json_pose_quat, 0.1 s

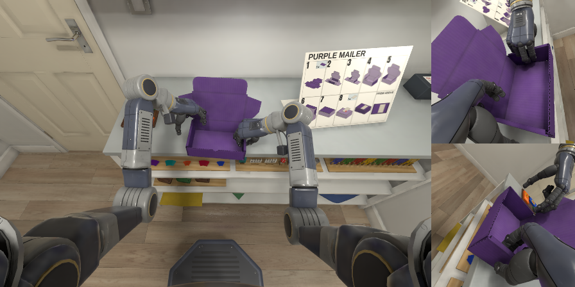R 511 -108 834, 18 6 -98, 13 99 9, 4, tips 15 35 124, 24 54 125, 6 55 125, -10 40 63, -21 39 57. L 538 90 901, 0 0 -100, -53 84 0, 83, tips 15 3 124, 24 -96 125, 6 -96 125, -10 -40 66, -21 -39 60. Base. Head 0 55. Camera 106 0 1415, 57 0 -82, 0 -100 0
{"right": {"position": [0.511, -0.108, 0.834], "rotation": [0.088, 0.069, 0.993, 0.038], "gripper": 0.004, "thumb": [0.015, 0.035, 0.124], "index": [0.024, 0.054, 0.125], "middle": [0.006, 0.055, 0.125], "ring": [-0.010, 0.040, 0.063], "little": [-0.021, 0.039, 0.057]}, "left": {"position": [0.538, 0.090, 0.901], "rotation": [0.002, 0.278, -0.960, 0.001], "gripper": 0.083, "thumb": [0.015, 0.003, 0.124], "index": [0.024, -0.096, 0.125], "middle": [0.006, -0.096, 0.125], "ring": [-0.010, -0.040, 0.066], "little": [-0.021, -0.039, 0.060]}, "base": [0.000, 0.000, 0.000], "head": [0.001, 0.962]}

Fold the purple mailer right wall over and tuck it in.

{"right": {"position": [0.526, -0.107, 0.833], "rotation": [0.087, 0.056, 0.994, 0.039], "gripper": 0.000, "thumb": [0.017, 0.054, 0.117], "index": [0.022, 0.045, 0.122], "middle": [0.005, 0.047, 0.121], "ring": [-0.010, 0.040, 0.060], "little": [-0.020, 0.039, 0.055]}, "left": {"position": [0.549, 0.120, 0.906], "rotation": [0.002, 0.353, -0.936, 0.001], "gripper": 0.084, "little": [-0.021, -0.040, 0.059]}}
